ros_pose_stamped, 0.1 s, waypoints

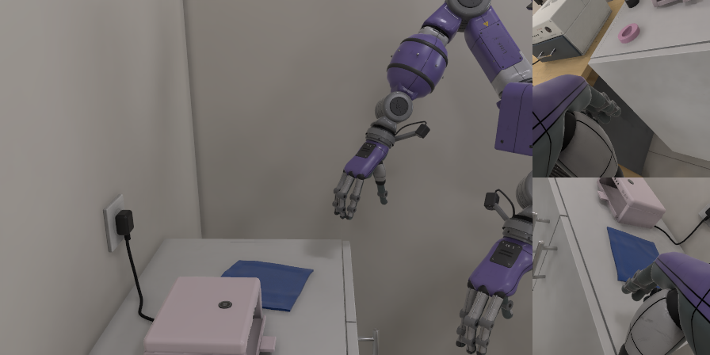R 385 -403 903, -1 0 -100, 100 0 -1, 96, tips 15 -12 123, 21 106 124, 4 106 125, -13 107 122. L 548 -15 855, -1 0 -100, -100 0 1, 96, tips 15 12 123, 21 -106 124, 4 -106 125, -13 -107 122. Camera 1283 388 1354, -59 -75 -30, -78 63 -4
right_pose: {position: {x: 0.3849, y: -0.4034, z: 0.9028}, orientation: {x: -0.707, y: -0.707, z: 0.002, w: 0.003}}
right_gripper: {position: 0.0960}
right_thumb: {thumb_x: 0.0149, thumb_y: -0.0120, thumb_z: 0.1231}
right_index: {index_x: 0.0211, index_y: 0.1056, index_z: 0.1242}
right_middle: {middle_x: 0.0039, middle_y: 0.1063, middle_z: 0.1253}
right_ring: {ring_x: -0.0126, ring_y: 0.1067, ring_z: 0.1216}
left_pose: {position: {x: 0.5478, y: -0.0147, z: 0.8554}, orientation: {x: 0.708, y: -0.707, z: -0.003, w: 0.003}}
left_gripper: {position: 0.0960}
left_thumb: {thumb_x: 0.0151, thumb_y: 0.0120, thumb_z: 0.1231}
left_index: {index_x: 0.0211, index_y: -0.1057, index_z: 0.1242}
left_middle: {middle_x: 0.0040, middle_y: -0.1063, middle_z: 0.1253}
left_ring: {ring_x: -0.0125, ring_y: -0.1069, ring_z: 0.1216}

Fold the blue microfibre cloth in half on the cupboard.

right_pose: {position: {x: 0.3849, y: -0.4032, z: 0.8959}, orientation: {x: -0.707, y: -0.707, z: 0.000, w: 0.000}}
left_pose: {position: {x: 0.5475, y: -0.0144, z: 0.8487}, orientation: {x: 0.708, y: -0.707, z: 0.000, w: 0.000}}
